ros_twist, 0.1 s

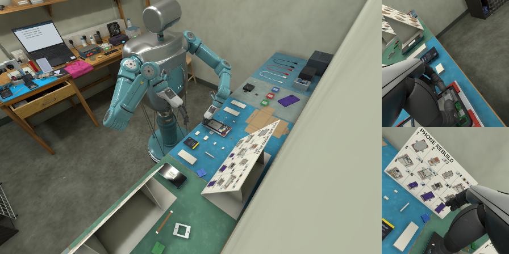R 448 -288 299, 0 0 -100, 100 0 0, 96, tips 15 -12 123, 21 106 124, 4 106 125. L 441 -17 22, -9 2 -100, -1 100 3, 10, tips 18 -28 107, 18 -64 109, 7 -43 69. Base. Camera 877 -686 846, -45 51 -73, 77 64 -2

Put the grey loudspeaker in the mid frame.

right_twist: {linear: {x: 0.000, y: 0.000, z: 0.000}, angular: {x: 0.00, y: 0.00, z: 0.00}}
right_gripper: {position: 0.096}
right_thumb: {thumb_x: 0.000, thumb_y: 0.000, thumb_z: 0.000}
right_index: {index_x: 0.000, index_y: 0.000, index_z: 0.000}
right_middle: {middle_x: 0.000, middle_y: 0.000, middle_z: 0.000}
left_twist: {linear: {x: -0.015, y: -0.010, z: -0.002}, angular: {x: 0.00, y: 0.00, z: 0.00}}
left_gripper: {position: 0.007}
left_thumb: {thumb_x: 0.000, thumb_y: 0.000, thumb_z: 0.000}
left_index: {index_x: 0.000, index_y: 0.000, index_z: 0.000}
left_middle: {middle_x: 0.000, middle_y: 0.000, middle_z: 0.000}
cmd_vel: {linear: {x: 0.000, y: 0.000}, angular: {z: 0.00}}
